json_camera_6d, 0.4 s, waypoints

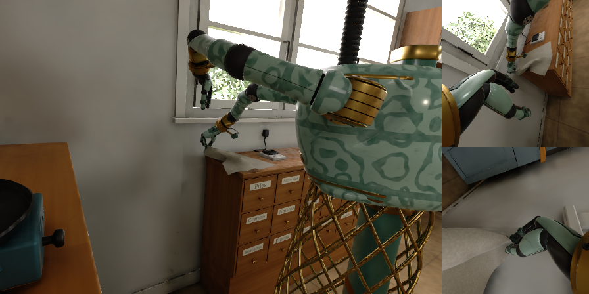R -69 -4 1200, -20 71 67, -96 0 -29, 0, tips 13 29 106, 19 41 105, 2 41 107. L -51 -133 803, -7 97 22, -12 21 -97, 46, tips 13 -9 105, 17 -69 105, 3 -69 105. Camera 1088, 7 -97 -22
{"right": {"position": [-0.069, -0.004, 1.200], "rotation": [0.203, 0.700, -0.685, -0.957, -0.004, -0.289], "gripper": 0.000, "thumb": [0.013, 0.029, 0.106], "index": [0.019, 0.041, 0.105], "middle": [0.002, 0.041, 0.107]}, "left": {"position": [-0.051, -0.133, 0.803], "rotation": [0.990, 0.096, -0.102, -0.120, 0.207, -0.971], "gripper": 0.046, "thumb": [0.013, -0.009, 0.105], "index": [0.017, -0.069, 0.105], "middle": [0.003, -0.069, 0.105]}}

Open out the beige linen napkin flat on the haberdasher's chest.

{"right": {"position": [-0.084, 0.036, 1.193], "rotation": [0.228, 0.689, -0.688, -0.950, 0.003, -0.312], "gripper": 0.000, "thumb": [0.014, 0.045, 0.100], "index": [0.017, 0.032, 0.101], "middle": [0.004, 0.034, 0.103]}, "left": {"position": [-0.051, -0.133, 0.805], "rotation": [0.990, 0.096, -0.102, -0.120, 0.206, -0.971], "gripper": 0.046, "thumb": [0.013, -0.010, 0.105], "index": [0.017, -0.068, 0.105], "middle": [0.003, -0.069, 0.106]}}
